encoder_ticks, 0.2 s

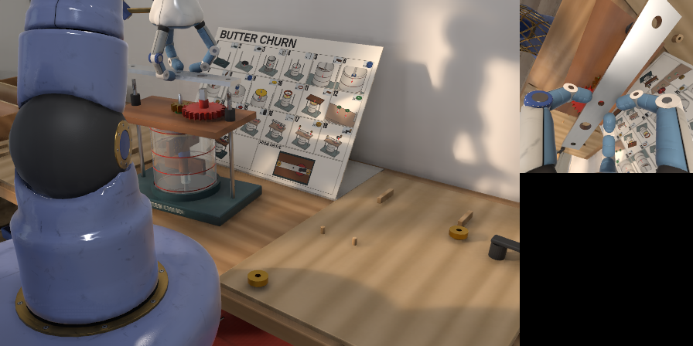R joints -33 23 2 91 -1 64 26, 460 275 234, 4 3 -100, 99 17 4, 33, tips 0 -30 133, 16 15 130, -17 15 130. Torso joints 584. Base. Camera -228 -477 475, 71 59 -39, 64 -77 -1
1671,2305,2069,3083,2038,2774,2339,33,0,-30,133,16,15,130,-17,15,130,584,0,0,2048

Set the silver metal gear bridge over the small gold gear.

1671,2302,2069,3095,2038,2759,2338,19,0,-20,128,12,8,126,-14,7,126,584,0,0,2048
